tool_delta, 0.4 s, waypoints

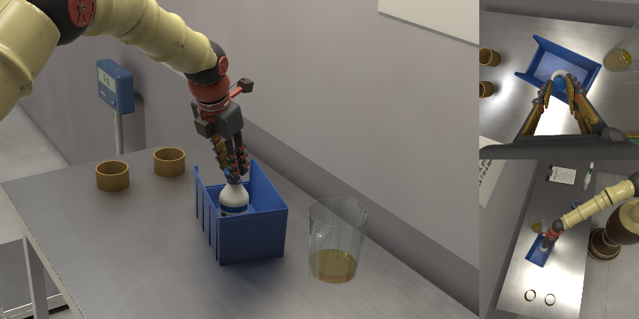R -3 646 1255, 18 92 34, 72 11 -68, 30. Camera 845, 1 45 89, 100 -2 0

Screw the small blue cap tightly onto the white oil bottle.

R509498508498494500488
